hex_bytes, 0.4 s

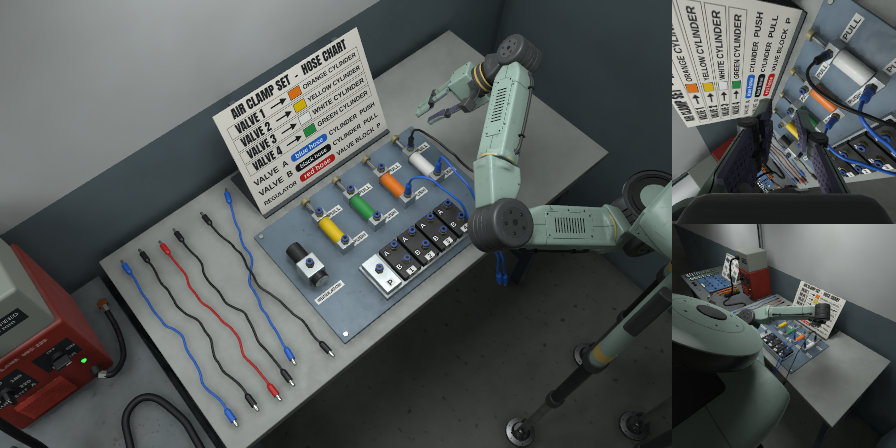R 160 1152 939, -68 74 4, 68 64 -36, 25. Base. Camera 2236, -4 87 49, 100 5 0

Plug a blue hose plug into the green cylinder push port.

800800800800800800C9982AAFD800
